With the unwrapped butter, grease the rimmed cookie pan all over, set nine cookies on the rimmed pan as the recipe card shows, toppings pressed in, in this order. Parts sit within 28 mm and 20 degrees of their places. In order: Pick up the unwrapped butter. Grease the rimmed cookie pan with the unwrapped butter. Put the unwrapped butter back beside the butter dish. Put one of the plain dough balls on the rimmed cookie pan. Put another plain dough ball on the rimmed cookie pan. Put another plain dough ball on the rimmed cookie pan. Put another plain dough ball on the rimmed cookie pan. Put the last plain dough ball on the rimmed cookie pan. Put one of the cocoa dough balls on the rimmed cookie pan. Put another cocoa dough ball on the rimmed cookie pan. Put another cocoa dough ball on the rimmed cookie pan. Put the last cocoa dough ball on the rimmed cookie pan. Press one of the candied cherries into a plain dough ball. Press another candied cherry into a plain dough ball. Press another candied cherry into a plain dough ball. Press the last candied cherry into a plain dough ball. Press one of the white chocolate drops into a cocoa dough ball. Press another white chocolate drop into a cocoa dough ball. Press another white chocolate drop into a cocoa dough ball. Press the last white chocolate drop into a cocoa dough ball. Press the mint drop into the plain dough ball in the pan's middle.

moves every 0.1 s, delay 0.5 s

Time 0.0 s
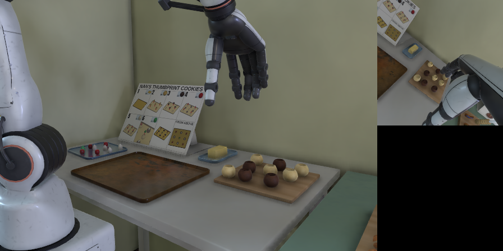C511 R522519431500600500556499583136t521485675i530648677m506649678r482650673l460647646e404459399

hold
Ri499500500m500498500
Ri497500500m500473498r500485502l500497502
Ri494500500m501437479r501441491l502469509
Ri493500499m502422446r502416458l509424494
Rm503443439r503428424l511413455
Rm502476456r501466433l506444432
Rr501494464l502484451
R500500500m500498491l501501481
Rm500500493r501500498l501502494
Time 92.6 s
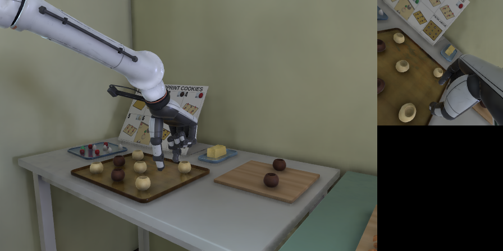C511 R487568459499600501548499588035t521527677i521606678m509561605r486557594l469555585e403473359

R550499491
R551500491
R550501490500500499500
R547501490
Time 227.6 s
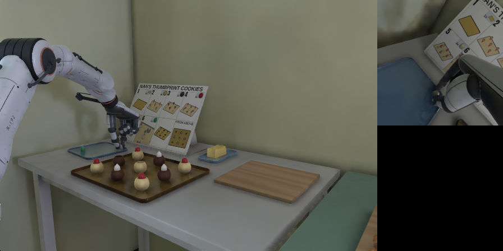C511 R426581556501600501539499592003t521548677i523582679m509562605r486557594l470556585e408499421

R503467486499500501500m500500495r500500496l501501496
R506465473497500502500m500500495r500500496
R509474460495500502500m500500496r500501496l500501497
R510487452493499503500m500500496r500501496l500501497
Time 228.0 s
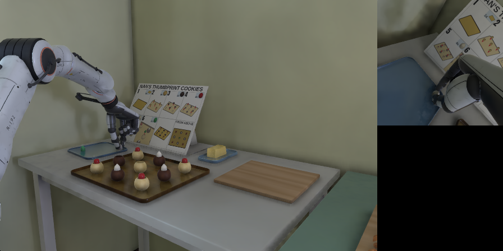C511 R426581556501600500539499592001t521548676i523580678m509562604r486557593l470556583e408499421

R511496448492499504500m500500496r500501496l500501497
R512499448491499503500t501512497m500500496r499501496l500501497
R513500447492500503500m500501496r499501497l500501497
R513500447492500503500
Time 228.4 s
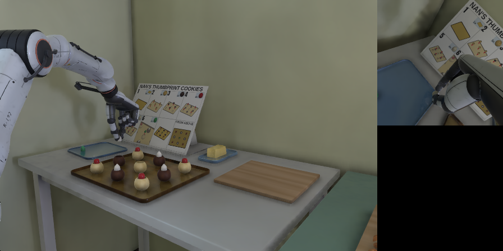C511 R427569550499600499539501592001t521548676i523579678m509562597r486557587l470557578e408493415

R514501451492499503500t502512497m500502498r500502498l500501499
R512505457493499503500
R508510470494500502500
R504511481495500501500
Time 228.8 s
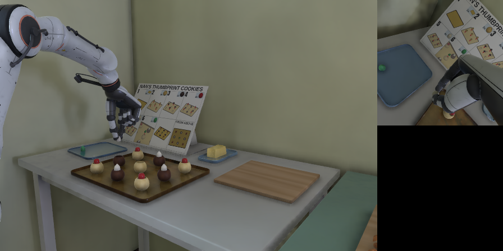C511 R432566528496599490538511592000t521549676i523579678m509562593r486558582l470558574e410484401

R501508491
hold
hold
hold
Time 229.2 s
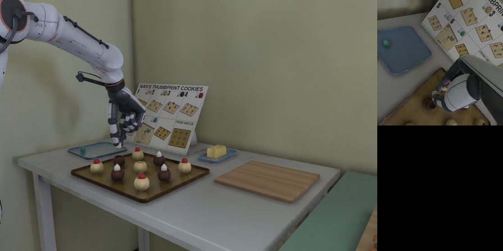C511 R437567508491598481537521591001t521549676i523579678m509564590r486560580l469559572e410479389

hold
R500503499
R501506498
R500506498
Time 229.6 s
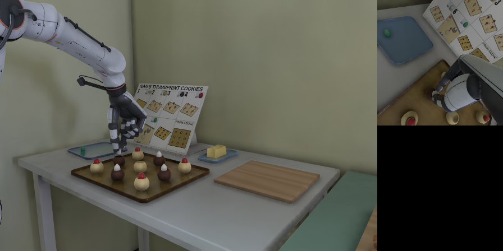C511 R438570503490597477536525590001t521549676i523579679m509564590r486560580l469559572e410478388

R500503499
R501501501
R502500502502500500500
R501499499507500497500
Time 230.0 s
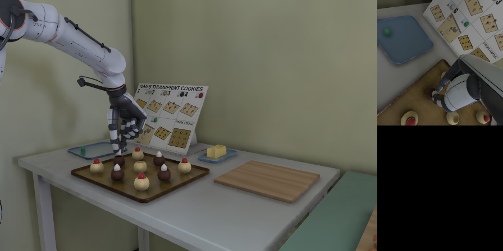C511 R438571503491597476536525590001t521549676i523579679m509564590r486560580l469559572e410478388

R499499493513500495500
R497499491516500493500
R497501491516500494500
R497503494510500496500
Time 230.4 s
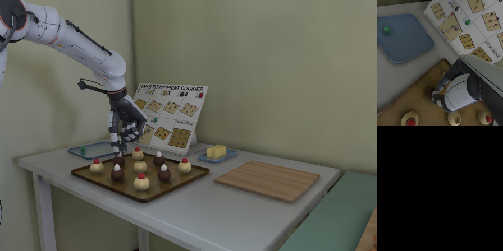C511 R438573503491597477536525590001t521549676i523579679m509564590r486560580l469559572e411479389

R499504496
R500504499
R500504499
hold
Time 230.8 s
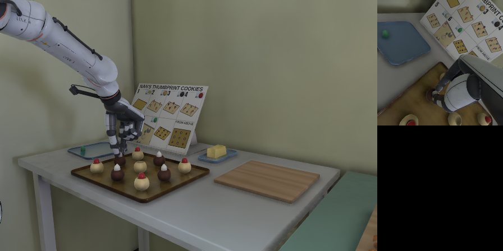C511 R438573502498600495537505593001t521549676i523579679m509564590r486560580l469559572e408475379

hold
R500502498t502505498i501494498
R500501498t501500500i500499500
R500500499t500499500i500501500
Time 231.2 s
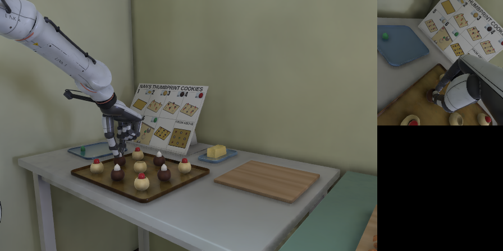C511 R438573502501600501537499593001t521550676i523580679m509564590r486560580l469559572e406474374

R500498499t500498500i500502500
R497491501t500498500i500502500
R492483506500499500500t500497500i500503500
R481481515500498500500t500492500i498510499m500498504r500500504l501497503
R471487524500497500500i498510499m500499505r500498505l501496505
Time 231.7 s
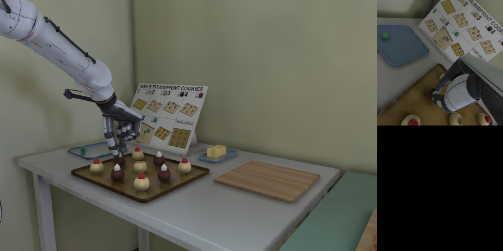C511 R438573502501600501537499593002t521549676i523580679m509564590r486560580l469559572e406474374

R465492530500496500500t500496500m499498511r500496506l501497508
R463496532500496500500r500498508l501499506
R463498533500496501500m499501506l501499504
R464499534501496501500m500500503r500500506l501500502
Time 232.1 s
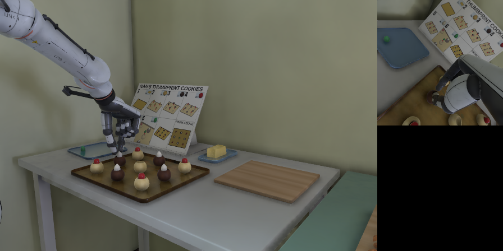C511 R436570503500600501537499593005t521547676i523582679m509564590r486560580l469559572e406474373

R463500535501496501500m500500503l500500503
R462501535501496500500m500500503r500500503
R463501534501497500500m500500503l500500502
R465501532501497501500
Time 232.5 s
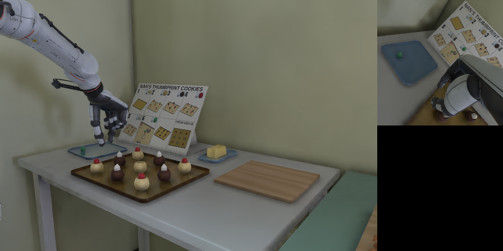C511 R422566515501600500532499595015t521540676i521593678m509561599r486557587l470555580e405476382

R467506530502496501500
R473512524502496501500m500501501
R483515514
R493514506
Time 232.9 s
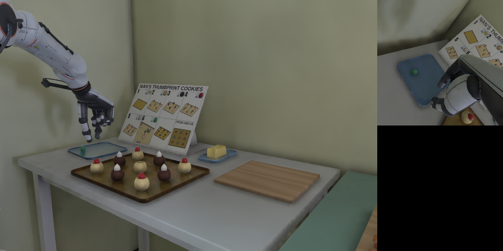C511 R405566531501600500526500596015t521541676i521593678m509561603r486557593l470555583e402481396

R499508501
R501502499501500500500
R501499498
hold
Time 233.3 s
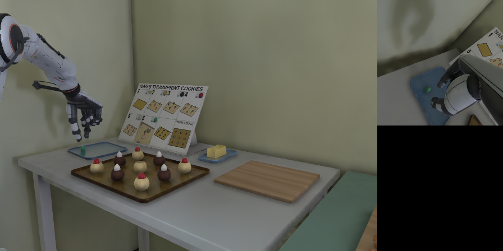C511 R390569544500600500521500598015t521541676i521593678m509561605r486557594l470555584e398489409

R500500499
R501505503
R501512506
R502514505
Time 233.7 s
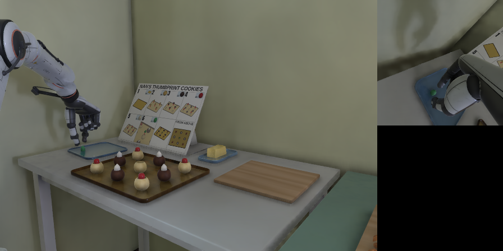C511 R388574546500600500521500598016t521541676i521593678m509562605r486557594l470555584e397490411

R501511502t500502500i500497500
R500506500t500504500i500495500
R500503499
Rt500504500i500495500
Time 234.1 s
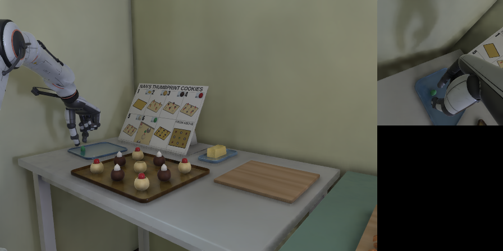C511 R388575547500600501521499598016t521541676i521593678m509562605r486557594l470555584e397491411

Rt500503500i500495500
Rt500503500i500495500
Rt500503500i501495500
Rt500504500i501495500
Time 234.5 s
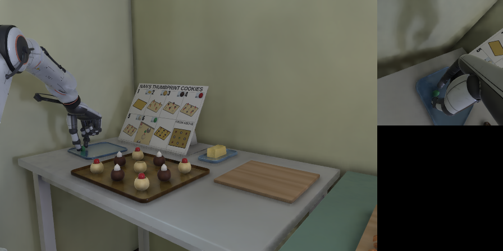C511 R389580549500600500521500598013t521542676i522591678m509562605r486557594l470555584e397493414

Ri501495500
R500497499t500501500i500498499
R501488498t501504499i501494498m500500498r500500498l501501499
R503476496t501509497i501491496m500499495r500500496l501501496
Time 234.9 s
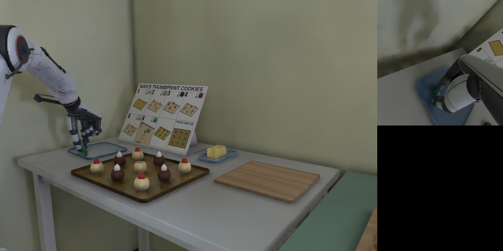C511 R389581549500600501521499598006t521547676i522585678m509562605r486557594l470555584e397493414

R513467489499500500500t501511497i501490497r500500496
R524467480498500501500t501512497i502490497m500500495r500500496l501501496
R534477471496500502500m500500495r500500496l501501497
R541488465495500501500r500500496l501501497
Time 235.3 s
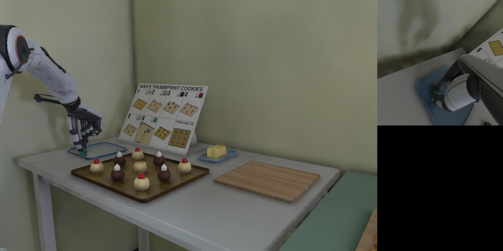C511 R389580549500600501521499598002t521548677i523582679m509562605r486557594l470555584e397493414

R541496463495500501500i501490497m500500496r500501496l500501497
R540498463495500501500m500500496r499501496l500501497
R541500462494500501500
R541501462494500501500m500500496r499501496l500501497
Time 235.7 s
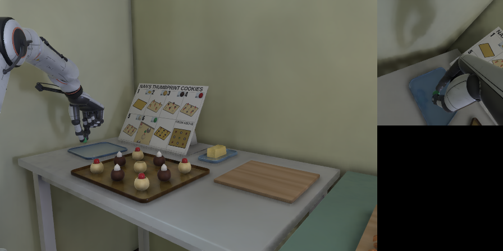C511 R394569544500600500521500598001t521549676i523580678m509562600r486557590l470556580e399488408

R541500462495500501500
R542499461495500501500m500501497r500501497l500501498
R543498462494500500500m500501497r500502498
R544499462494500500500
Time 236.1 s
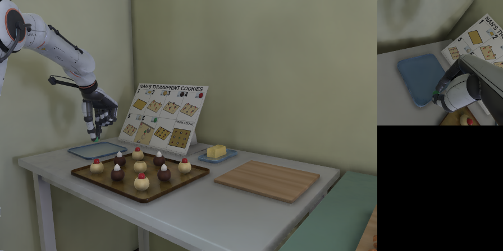C511 R411566529498600494521507598000t521549677i523580678m509562595r486558585l470558576e405482397

R542499462495500501500
R541500461495500501500
R538503464495500500500
R534506469495500500500
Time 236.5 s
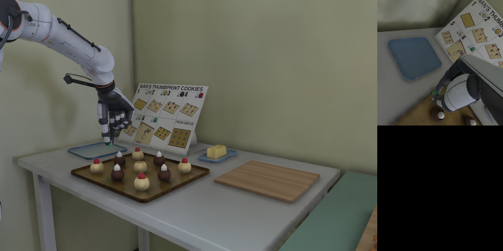C511 R429566513496599487521513597001t521549677i523580678m509562591r486559581l469559573e409478388

R525509478496500500500
R515510488497500500500
R506507494
hold
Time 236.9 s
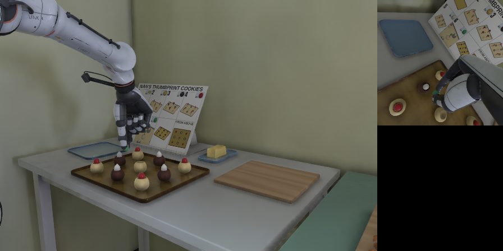C511 R447566496495598481520520596001t521549677i523580678m509563589r486560580l469559573e411476381

hold
hold
R500500499
hold
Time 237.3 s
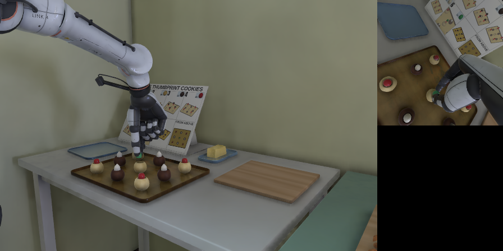C511 R458570486494597476520524595001t521549677i523580678m509563589r486560580l469559573e413476379

R500501500
R500504500
R500505500
R500504499
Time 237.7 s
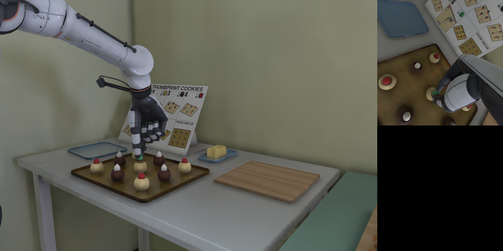C511 R459570486494597476520525595001t521549677i523580678m509563589r486560580l469559573e414476380

R500502500
R500501502
R500500501504500499500
R499499496510499498500
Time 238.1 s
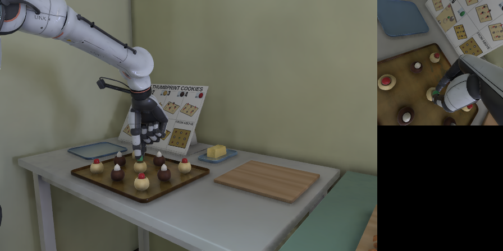C511 R459572486494597475520525595001t521549677i523580678m509563589r486560580l469559573e414476380

R498498492515500497500
R498499490518500496500
R499502492514500496500
R500504495507501498500
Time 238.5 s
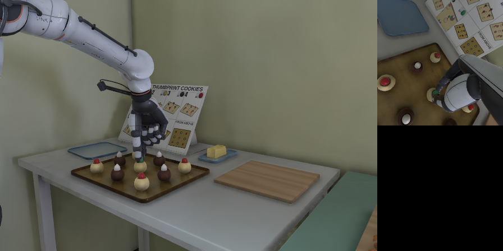C511 R459573487494597476520525595001t521549677i523580678m509563589r486560580l469559573e414477381

R500504498
hold
hold
hold
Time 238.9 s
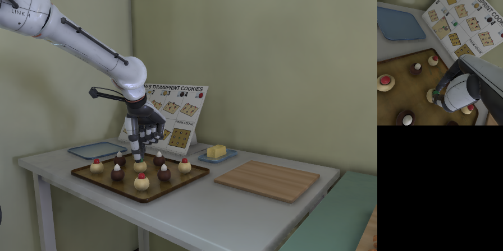C511 R458573486499600497520503598001t521549677i523580678m509563589r486560580l469559573e409474370

R500501499t501506498i500495498
R500499499t501500500i500499500
Rt500499500i500501500
R500497499t500498500i500501500
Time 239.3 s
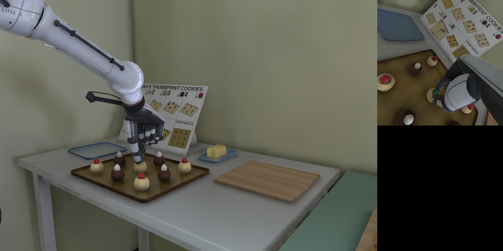C511 R458574485500600501521499598001t521549677i523580678m509563589r486560580l469559573e408473367

R499488498t500498500i500502500
R499476497t500497500i500503500
R498464496t500492500i499510500m500501504r500500504l501498503
R496457494t500499500i499503500m500499506r500498505l500498504
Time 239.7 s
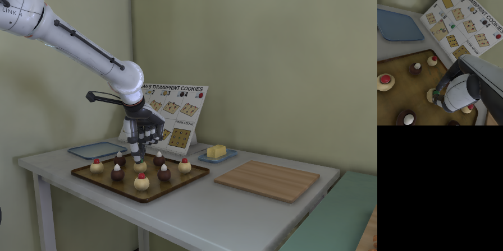C511 R458573485500600500521500598002t521549677i523581679m509563589r486560580l469559573e408473367

R489456487t501496500i499507500m500499512r500496506l501497508
R482461478t500492500i499509500r500498508l500499505
R476472469t500486500i499514500m499501506l500500504
R472483464t500483500i499517500m499500503r500501505l500500502
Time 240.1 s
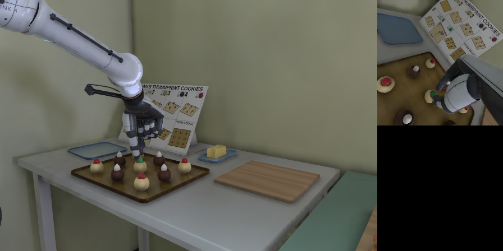C511 R458567485500600501521499598006t521546677i523584678m509563589r486560580l469559573e406473365

R471490464t501485500i500515500m499500503r500500503l501500502
R473493468r500500503l501500502
R479496475t500495500m500500503l501500502
R486498483l500499502
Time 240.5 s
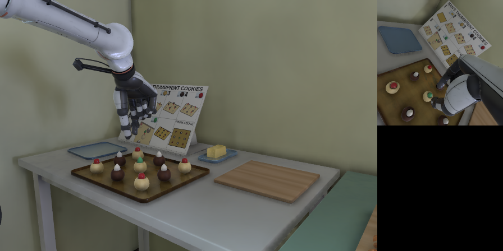C511 R452549478501600501521498598019t521538677i522594678m509562601r486557589l469556580e401473355

R494499491
hold
hold
R500500500
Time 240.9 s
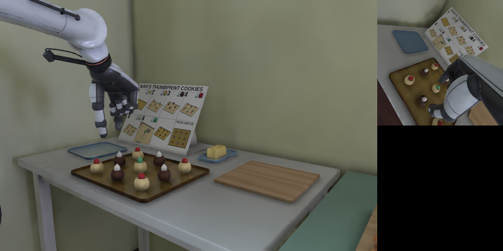C511 R441545463501600502521498598044t522521677i521611678m508562604r486557593l470557583e392476338

Rl501500500
hold
hold
hold
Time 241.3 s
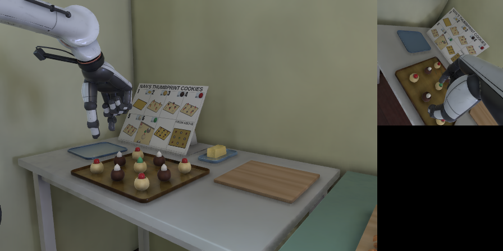C511 R438545460501600501521499598045t521520677i521612678m509562606r486557594l469556584e390477333

hold
hold
hold
hold
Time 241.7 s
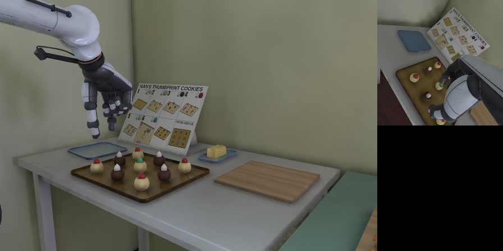C511 R438545460500600500521499598045t521520677i521612678m509562606r486557594l470556584e390477333

hold
hold
hold
hold
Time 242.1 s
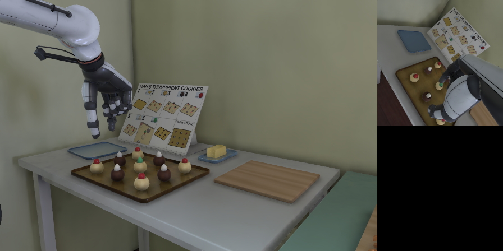C511 R438545460500600500521500598045t521520677i521612678m509562606r486557594l470556584e390477333

done
